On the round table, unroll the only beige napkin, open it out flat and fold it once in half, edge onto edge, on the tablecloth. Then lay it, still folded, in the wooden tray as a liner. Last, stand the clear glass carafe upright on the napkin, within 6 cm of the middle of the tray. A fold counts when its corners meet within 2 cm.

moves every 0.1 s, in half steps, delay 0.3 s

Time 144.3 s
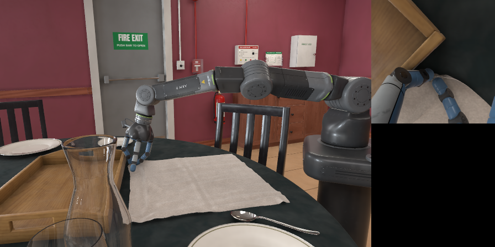C512 R454586474473596495595527515005t500489646i615500629m500510646r386500630e560513460

R562464467494570477500t500492500m499499499
R571468463494580475500t500504500
R577468462492582472500t500508500m499496500
R577468462492582472500t500507500
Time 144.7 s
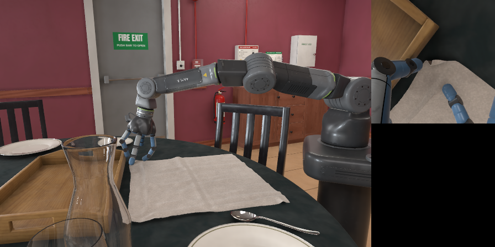C512 R458579472477597498597523499047t500467646i615500629m501530647r386500630e561508457

R570472465494576475500
R557476471495564479500
R538486480496542485500
R520492491
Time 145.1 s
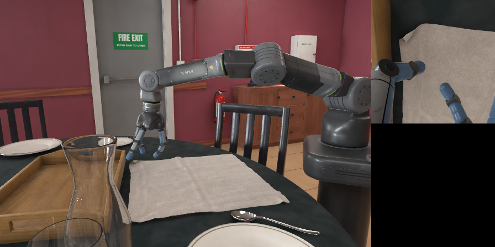C512 R472574466492600501587507452036t500474646i615500629m500526647r386500630e565501447

hold
hold
hold
R486502510501484504500t500501500m500498500r499500499
